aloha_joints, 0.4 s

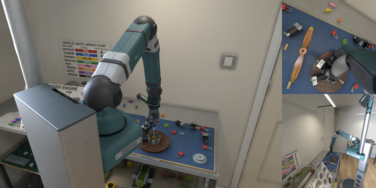R joints -17 59 105 15 19, 452 146 77, -59 3 -80, 80 -3 -60, 10, tips 15 29 124, 16 64 125, 7 44 63. Torso joints 838. Base. Camera -278 -458 794, 66 59 -47, 66 -75 -1
[-0.296, 1.033, 1.835, 0.265, 0.336, 0.10, 0.015, 0.029, 0.124, 0.016, 0.064, 0.125, 0.007, 0.044, 0.063, 0.838, 0.000, 0.000, 0.000]

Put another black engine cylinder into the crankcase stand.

[-0.298, 1.051, 1.836, 0.227, 0.332, 0.00, 0.017, 0.048, 0.118, 0.019, 0.046, 0.119, 0.007, 0.044, 0.063, 0.839, 0.000, 0.000, 0.000]
